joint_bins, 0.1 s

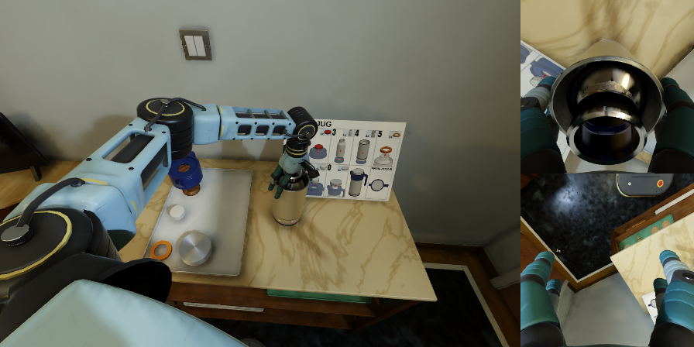R joints -8 115 22 124 118 -86 -50, 366 -303 419, 0 0 -100, 0 100 0, 112, tips 19 -66 131, 19 66 131, -19 66 131, -19 -66 131. L joints 80 37 -96 73 -95 76 -167, 555 220 182, 0 0 -100, -91 41 0, 111, tips 18 66 132, 19 -62 131, -19 -65 132, -19 64 132. Torso joints 797. Base. Head 34 48. Camera 119 43 736, 55 38 -74, 56 -83 0

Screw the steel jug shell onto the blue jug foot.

128 128 128 128 128 128 128 255 128 128 128 128 128 128 128 128 128 128 128 128 129 129 128 129 128 129 128 216 128 128 128 128 128 128 128 129 128 128 128 128 128 128 128 128 128 128
